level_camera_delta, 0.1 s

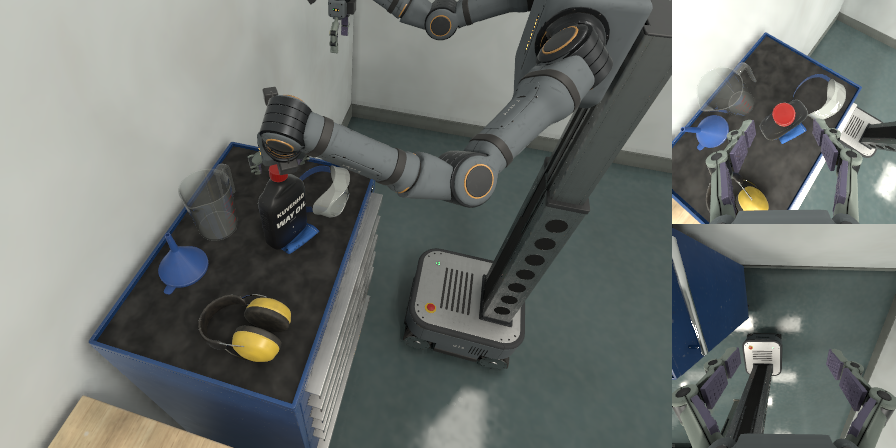R 10 648 1278, 0 100 0, 29 0 96, 106. L -115 558 619, -18 82 54, 95 0 32, 76. Camera 1789, 0 77 64, 100 0 0

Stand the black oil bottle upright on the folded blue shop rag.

R500500500 L504484490500500500500
